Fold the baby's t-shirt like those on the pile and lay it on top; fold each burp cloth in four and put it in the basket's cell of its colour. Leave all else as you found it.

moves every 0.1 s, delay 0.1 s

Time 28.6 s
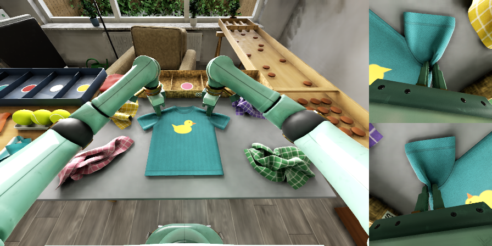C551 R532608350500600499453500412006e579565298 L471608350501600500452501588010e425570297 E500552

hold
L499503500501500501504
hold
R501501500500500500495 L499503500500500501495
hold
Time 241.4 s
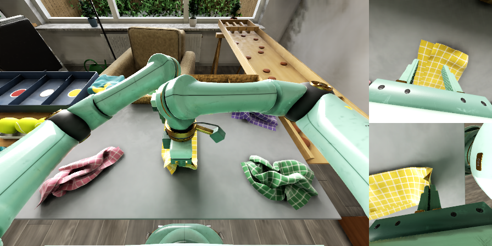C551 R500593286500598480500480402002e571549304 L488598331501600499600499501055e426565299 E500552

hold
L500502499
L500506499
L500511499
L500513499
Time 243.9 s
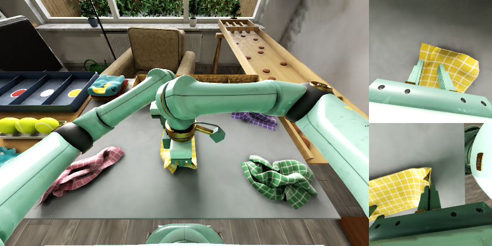C551 R500593286500598480500480402002e571549304 L485608332501600499600499500037e425573295 E500552

L498500500500500500494
L497500500
L497499499
L498495499
L499489500500500500503
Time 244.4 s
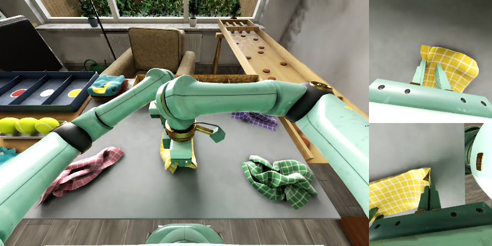C551 R500593286500598480500480402002e571549304 L484608332501600499600499500023e424573295 E500552

L499482500500497500500
L496478499500494500504
L492472499500491501500
L488468500500488501503
L485471499499485501500
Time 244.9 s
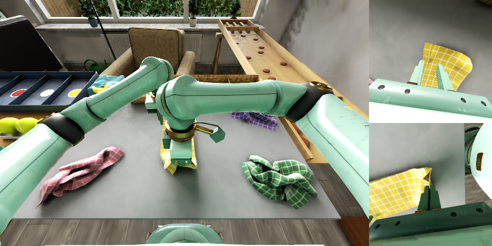C552 R500593286500598480500480402002e571549303 L482598331501600500600499508030e421564298 E500552

L483479498499484500500
L482483497499483500500
L480485495500483500505e481486496
L478486493500483500500
L477488492500483500500
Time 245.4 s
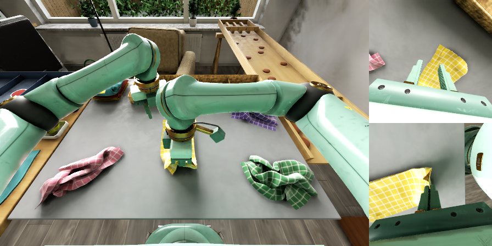C552 R500593286500598480500480402002e571549303 L473587330500600499593500536038e412553298 E500552

L475490492499483501500
L473491491499484501505
L471492489499484500500
L470493488500483500500
L467495486500483500500
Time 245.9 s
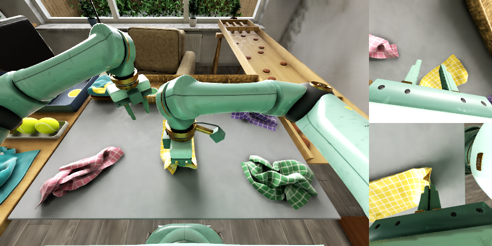C552 R500593286500598480500480402002e571549303 L459582326501600499578500563043e398546293 E500552

L467496486500484500503
L472498488499487500500
L480499491499491500500
L490499495
L497499498500499501500
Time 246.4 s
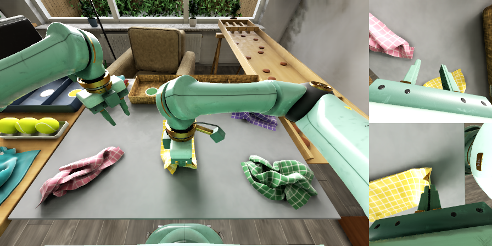C551 R500593286500598480500480402002e571549304 L445581319501600499559500580046e385543282 E500552

hold
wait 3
L500499500
hold
L500499500
hold
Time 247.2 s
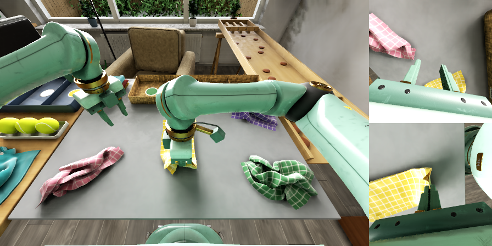C551 R500593286500598480500480402002e571549304 L444581319500600499559500581046e385542282 E500552

hold
R499488507
R497477516
R496476521
R497483521
R498490522499500500500e497496501
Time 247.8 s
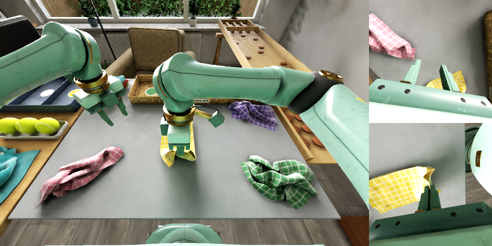C551 R499586293500598480500480402002e570543304 L444580319500600499559500581046e385542282 E500552

R498494523498500500500e496501501
R497497524498500500500
R497498526498500500500
R498499526
R498500526499500500500
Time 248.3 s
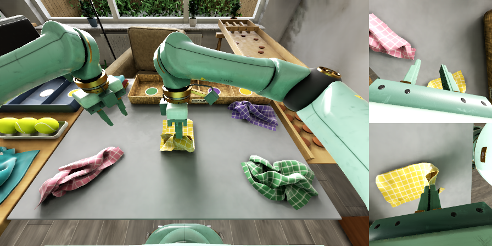C551 R498583305501597476500476403002e568541305 L444580319500600499559500581046e385542282 E500552

R497503527498500500500
R497507528
R498513529498500501500
R498517528
R498520527499500500500
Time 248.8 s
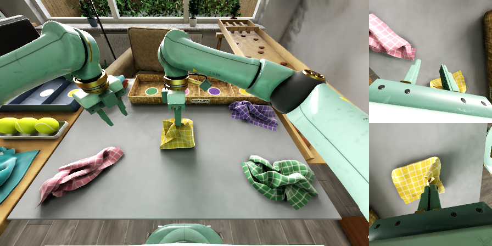C551 R496587320500596472500472404002e562543305 L444580319500600499559500581046e385542282 E500552

R498520524499500500500
R498519522499500500500
R498517519
R498516517500500500500
R499516515
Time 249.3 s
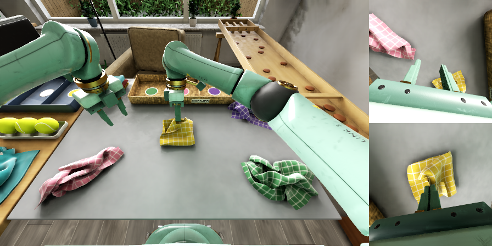C552 R495597332500595469500469405002e553548304 L444580319500600499559500581046e385542282 E500552

R499517513500500500500
R499516510
R499510505500501500500
hold
R500500500500500500500
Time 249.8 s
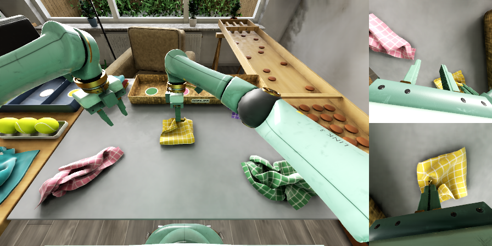C552 R495604337500595468499468405002e545551302 L444580319500600499559500581046e385542282 E500552

hold
hold
R498501500
R497502501500500500515
R497501501500500500509
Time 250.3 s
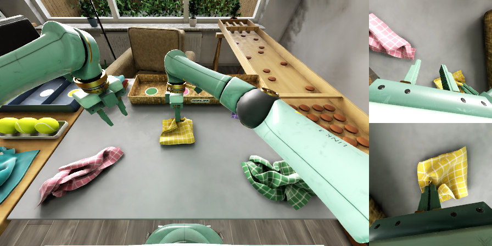C551 R494604338500595468500468405005e544551302 L444580319500600499559500581046e385542282 E500552

R498498499500500500503
R498497498
R498497499501500500500
R497497505504500500500
R496497512508500500500
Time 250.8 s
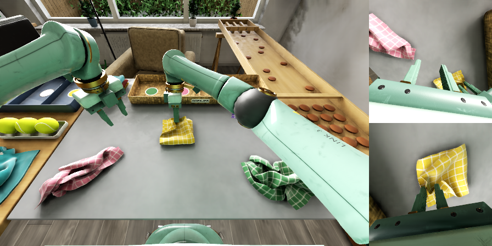C552 R493604338500595469500469405020e543551301 L444580319500600499559500581046e385542282 E500552

R495496516512500500500
R497493516515500500503
R502482512516500500500
R506473507515500500505e527494505
R511469501511502500500
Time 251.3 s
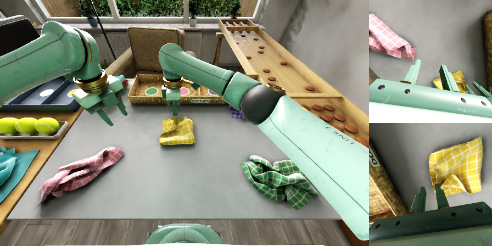C552 R493598345501600492500492400028e546549302 L444580319500600499559500581046e385542282 E500552

R516471496506505500505
R520475489502506500500
R521479482500506500503
R521483477499506500500
R522486475499506500503
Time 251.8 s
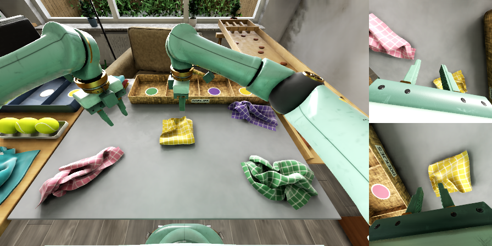C552 R501585340500600501491501400036e562543305 L444580319500600499559500581046e385542282 E500552

R522490474498505500500
R522493474498504500500
R517496478499503499500
R512498484499502499500
R507499491
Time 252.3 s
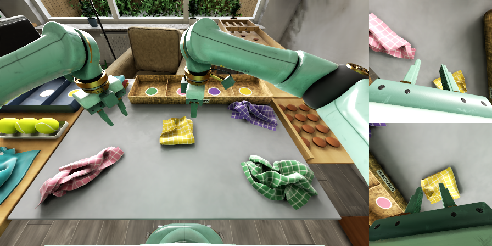C551 R511581328500600501484501401039e577539303 L444580319500600499559500581046e385542282 E500552

R503500497499501500504
hold
R500500499499500500497
hold
hold
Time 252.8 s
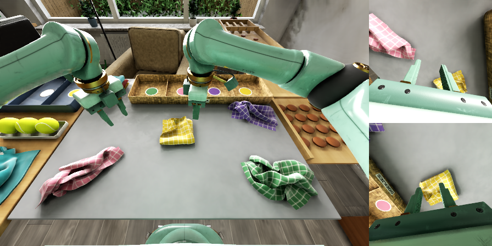C551 R513581327500600500483500402040e580538303 L444580319500600499559500581046e385542282 E500552

hold
R503499499500501500500 L505501500500496500500
R508499497 L511502501500492500504
R512499496500502500504 L518504502500489500500e512503511
R514499496500503500500 L521506502500486500500
R515500495500504500500 L523507502500485500500
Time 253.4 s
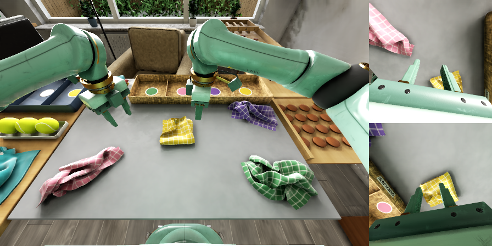C551 R515581326500600499481500402044e582538302 L448581320500600499551501586050e388542285 E500552

R516500495500504500500 L523506502500485500500
R516499495500504500500 L523505502500485500500
R516499495500503500500e514502495 L523506502500485500503
R516499494500503500500 L523506502501485500500
R516499494500503500500 L523506503501484500496
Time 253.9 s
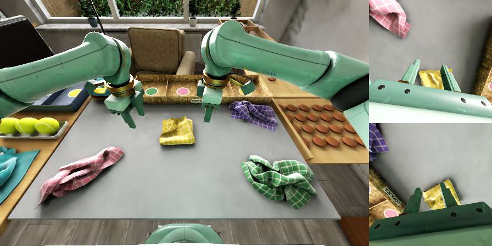C551 R523581324500600500475500403044e590538299 L460585321500600499525501597052e396542291 E500552

R516499495500504500500 L524505503500484499500
R516499495500504500504 L523506502500485499500
R516500495500503499500 L523506502500485500500
R516500495499503499500 L523506503500485500500
R516499495499503500500 L524505503500485500500
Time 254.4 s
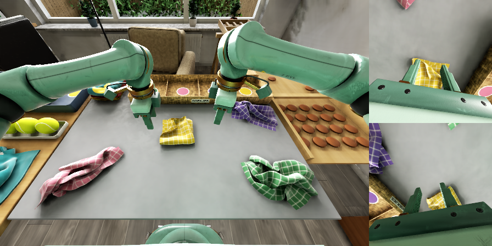C552 R532581321500600500469500405044e598537296 L472589322500600499497501600048e406541297 E500552

R515499495500504500505 L523505502501485500500
R512499496 L518504501501488500505
R508499497500502500497 L512503501500492499500
R504499498 L506502501500496499497
hold
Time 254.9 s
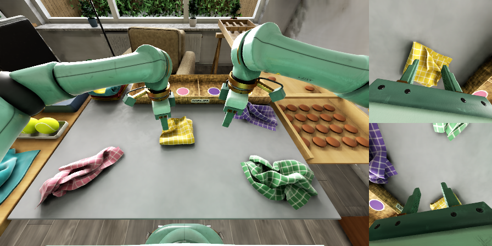C551 R539581319500600500464500407047e604537292 L483591324500600499474501597053e414540301 E500552

hold
hold
hold
hold
L503500499503498501503
L507501500506496502496e507501502
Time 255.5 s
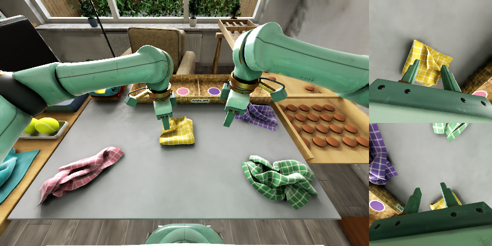C552 R539581319500600499463500407046e605537292 L483592324501600500473500596050e415541301 E500552

L510503500509495503500
L511506501511494504495
L510508501512493505500
L508509502512493505497
L505510502512493505500
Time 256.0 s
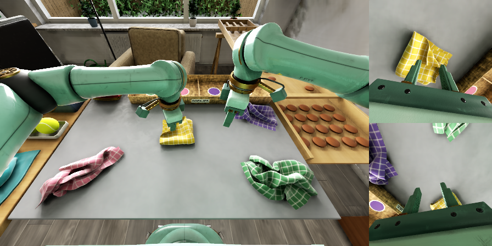C552 R539581319500600499463500407046e605537292 L488595324493598517463481591040e421540303 E500552

L503511502512493504500
L501513502508495503500
L500515501504497502500
L499513501
L499509501
